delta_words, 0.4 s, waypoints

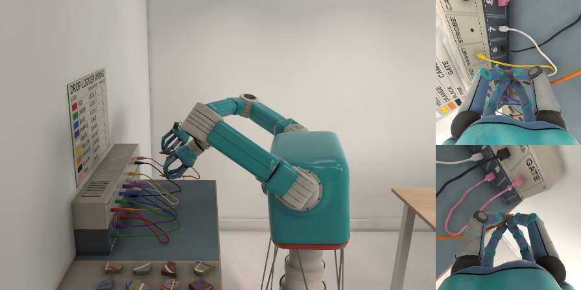R -210 509 1578, -71 68 -21, -29 0 96, 7, tips 0 -14 121, 5 0 116, 0 6 117, -12 0 120. L -174 521 1354, -74 67 -2, 46 52 72, 3, tips 0 12 120, 6 0 117, 0 -5 117, -14 0 121. Base. Camera 650, 0 29 96, 100 -2 0

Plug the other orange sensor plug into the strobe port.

R left 30 down 22 away 3 tipnear 8 ccw 11 tipleft 8 close 7t501511494i493500495m500491494r517497489 L right 0 close 3t500491495i492500495m500508495r518500489 B500500500
